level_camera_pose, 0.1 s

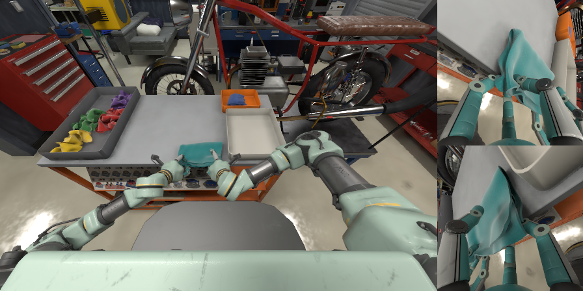R -19 588 354, -25 62 74, 20 79 -58, 40, tips 0 -60 152, 10 6 147, -10 6 147. L -158 587 351, 23 62 75, 18 -79 59, 13, tips 0 12 146, 10 -13 148, -10 -12 147. Base. Head 0 52. Camera 1489, 0 79 61, 100 0 0
R495647339475562574520579442040t500500500i500500500m500500500 L460647338523562575518421559013t500500500i500500500m500500500 B500500500 E500500

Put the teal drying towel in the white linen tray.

R495647339475562574520579442024t500527499 L460647338523562575518421559000t500481489i500508499m500506499
